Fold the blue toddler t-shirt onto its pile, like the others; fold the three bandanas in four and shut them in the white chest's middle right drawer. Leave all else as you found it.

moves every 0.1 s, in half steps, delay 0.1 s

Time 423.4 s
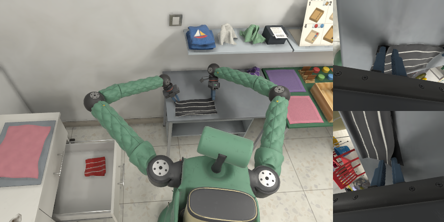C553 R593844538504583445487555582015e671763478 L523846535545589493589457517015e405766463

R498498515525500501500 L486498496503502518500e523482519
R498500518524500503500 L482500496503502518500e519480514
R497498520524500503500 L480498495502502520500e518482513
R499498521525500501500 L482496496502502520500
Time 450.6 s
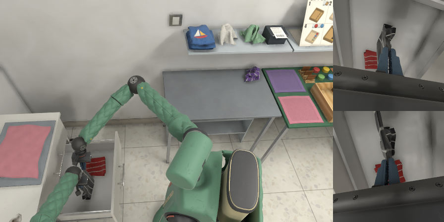C553 R376878414492596472401490492004e462782514 L382876384496600504400496492004e386755275

R531520500501500494500e497512498 L531522500501500494500e494526513
R529520502501500494500e494510494 L531522500500500493500
R529520502500500493500 L529520502500500493500
R531522503500500493500 L529522502501500494500
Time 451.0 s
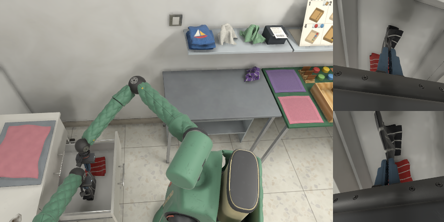C553 R382883415497596472400495492004e463783515 L388881384501600504400501493004e385758276

R532524501502500492500 L531524500502500492500
R531520500502500492500 L528520501501500491500
R528518501500500493500 L528520501500500493500
R529520502500500493500 L529522502501500494500
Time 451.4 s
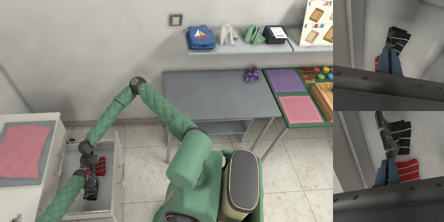C553 R388888415503596472400501492004e464785516 L394886385507600505400507493004e384763277

R531522503501500494500 L531524500501500494500
R531524500502500492500 L529524499500500493500
R531524500501500491500 L528522501501500491500
R528522501500500493500 L528520501501500491500
